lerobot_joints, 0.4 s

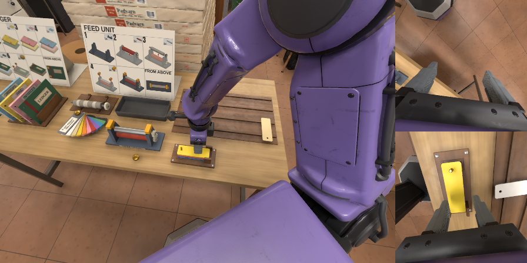R joints 156 -8 10 129 15 -30 135, 386 -175 80, 0 1 -100, 86 -51 0, 49. L joints 170 -10 -36 119 36 -70 -24, 371 417 253, 0 0 -100, 0 100 0, 94. Torso joints 717. Base. Head -27 56. Camera 113 -31 617, 50 -25 -83, -45 -89 0
{"right_j1.pos": 155.5, "right_j2.pos": -7.7, "right_j3.pos": 10.4, "right_j4.pos": 128.9, "right_j5.pos": 14.5, "right_j6.pos": -29.5, "right_j7.pos": 134.7, "right_grip.pos": 52, "left_j1.pos": 169.6, "left_j2.pos": -9.8, "left_j3.pos": -36.2, "left_j4.pos": 118.9, "left_j5.pos": 35.6, "left_j6.pos": -69.8, "left_j7.pos": -24.2, "left_grip.pos": 100, "t1.pos": 717.0, "forward.pos": 0.0, "left.pos": 0.0, "turn_left.pos": 0.0, "pan.pos": -27.0, "tilt.pos": 56.1}

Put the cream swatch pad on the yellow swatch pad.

{"right_j1.pos": 156.5, "right_j2.pos": 3.5, "right_j3.pos": 0.9, "right_j4.pos": 132.4, "right_j5.pos": -1.1, "right_j6.pos": -28.3, "right_j7.pos": 115.3, "right_grip.pos": 53, "left_j1.pos": 169.7, "left_j2.pos": -9.8, "left_j3.pos": -36.2, "left_j4.pos": 119.0, "left_j5.pos": 35.5, "left_j6.pos": -69.7, "left_j7.pos": -24.3, "left_grip.pos": 100, "t1.pos": 717.2, "forward.pos": 0.1, "left.pos": 0.0, "turn_left.pos": 0.0, "pan.pos": -27.0, "tilt.pos": 56.1}
